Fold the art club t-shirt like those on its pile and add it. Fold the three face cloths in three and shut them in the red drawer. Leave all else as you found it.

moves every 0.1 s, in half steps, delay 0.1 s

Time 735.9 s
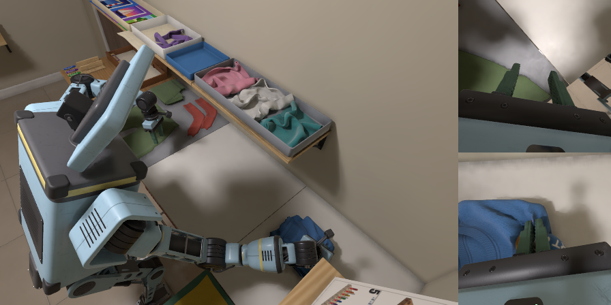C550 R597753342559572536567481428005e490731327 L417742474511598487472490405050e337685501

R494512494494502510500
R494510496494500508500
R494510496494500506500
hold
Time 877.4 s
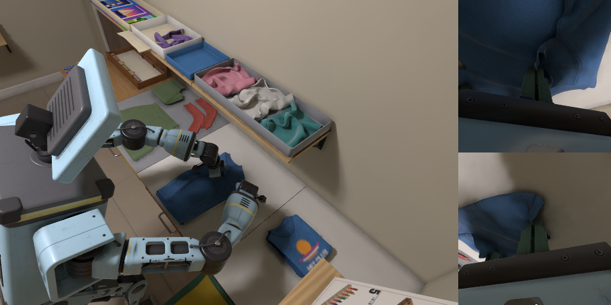C550 R515769403489593536504536407003e490697315 L494763433520597516493485599002e409690428

L503500499500500500511
L503498499
L502498501500500500506
L502496501
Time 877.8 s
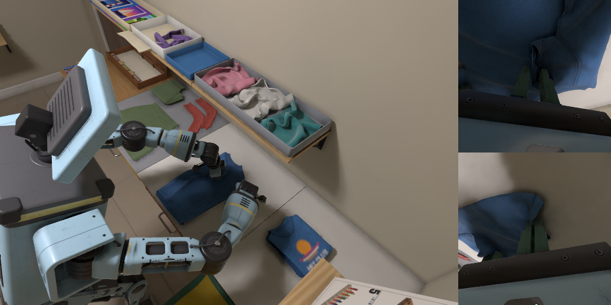C550 R515769403489593536504536407003e490697315 L495763433520597516493485599018e409690427

L500494500
L498482499501496498500
L497470501500494496500
L496462505499492497500e496464533
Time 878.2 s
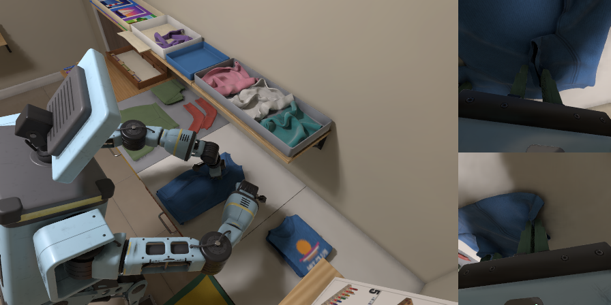C550 R515769403489593536504536407003e490697315 L495761433520597516491485599024e409688429

L494460508499492497500e498462530
L494468508497486497500
L490478513494478493500
L483486519491472491500
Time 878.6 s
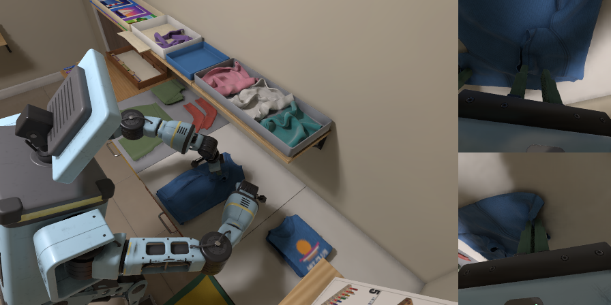C550 R515769403489593536504536407003e490697315 L493753435522596517481487597024e407680438

L479486528489468491504
L473490536489466491500
L470490541489466491500
L466492546489468491500
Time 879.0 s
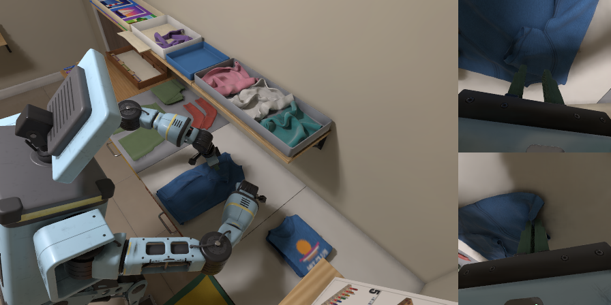C550 R515769403489593536504536407003e490697315 L488750441525596515458496591028e400677450

L465492548489468491500
R500496500499500497500 L464492550489466491500e459486552
R498490499495498496500 L465494548489466491500e459488547
R499484502494498493500 L464496545489468491500e458490545
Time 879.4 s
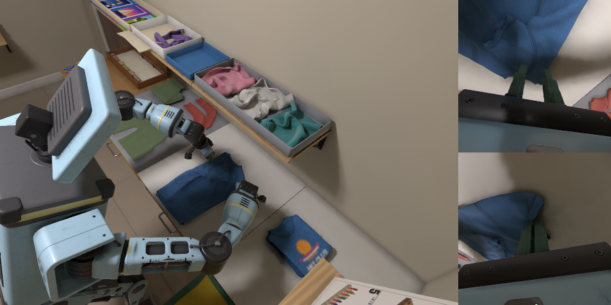C550 R515768403490593535504536407003e490697315 L482749451528595514439506579028e394675459

R498480504495496491500 L466496542489468491506
R498476504494496489500 L469498541488470492500
R498474504491494487500 L471500540487470494500
R497472507491492487500 L473502540487472494500
